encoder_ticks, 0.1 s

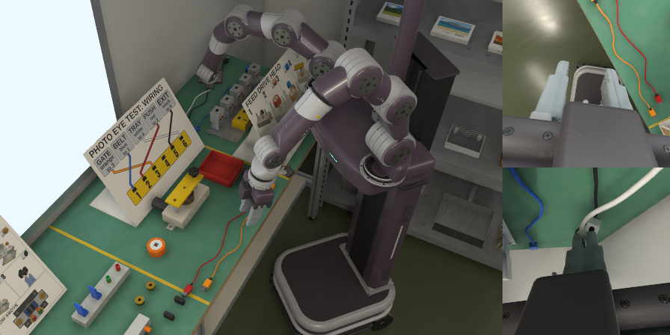R joints 46 60 26 72 -88 39 -33, 307 -643 68, -25 -63 -73, 93 -38 1, 3. L joints 2 11 22 104 1 29 -3, 468 197 289, 23 0 -97, -1 -100 0, 40. Torso joints 809. Base. Camera 801 1050 1456, -25 -63 -73, -93 35 1
2570,2729,2343,2866,1044,2488,1670,3,2067,2170,2300,3235,2062,2380,2013,40,809,0,0,2048

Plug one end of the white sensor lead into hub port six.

2623,2681,2370,2909,1033,2477,1696,0,2067,2170,2300,3235,2063,2380,2013,40,809,0,0,2048
